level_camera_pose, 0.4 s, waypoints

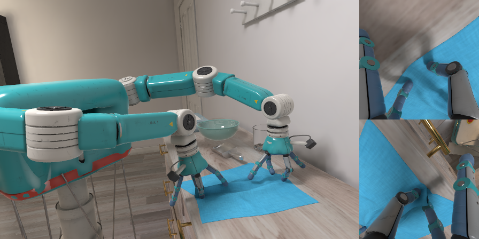R 29 340 613, 20 98 4, -21 0 98, 0, tips 0 -6 125, 84 0 118, 0 7 125, -75 0 122. L 275 339 687, 0 100 1, 28 1 -96, 36, tips 0 26 123, 93 0 111, 0 -24 122, -95 0 109. Camera 1215, -2 20 98, 100 9 0
R507585403520598504479500598000t500500500i500500500m500500500r500500500 L569585422500600501528501404036t500500500i500500500m500500500r500500500

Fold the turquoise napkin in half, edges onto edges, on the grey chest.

R507586403519598504479500598000t500519488i501500500m500475483r500500499 L569585422500600501528501404039t500501500i502500498m500498500r499500499
